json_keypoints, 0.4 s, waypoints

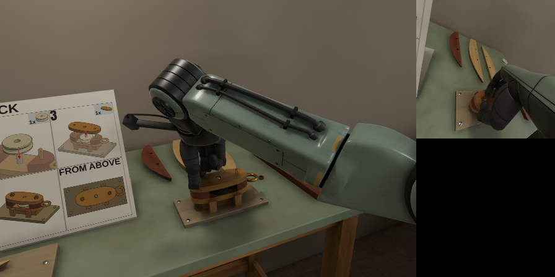R 641 -251 72, 0 0 -100, 11 -99 0, 9, tips 22 37 129, 24 76 130, 8 53 89, -13 48 79. Base. Camera 416 231 378, 36 -86 -36, -93 -36 -6
{"arm": {"points": [640.2, -250.9, 192.4, 639.1, -237.2, 72.3, 642.2, -265.8, 72.4], "thumb": [22.1, 36.5, 128.9], "index": [23.6, 76.0, 130.4], "middle": [8.3, 52.8, 89.5], "ring": [-13.4, 48.1, 79.3]}, "base": [0.0, 0.0, 0.000]}

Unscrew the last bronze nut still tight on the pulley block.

{"arm": {"points": [639.9, -251.1, 191.3, 639.3, -240.3, 71.2, 641.7, -262.8, 71.3], "thumb": [22.1, 40.5, 128.9], "index": [23.6, 71.0, 130.4], "middle": [8.3, 52.9, 88.9], "ring": [-13.4, 48.7, 79.0]}, "base": [0.1, 0.0, 0.000]}
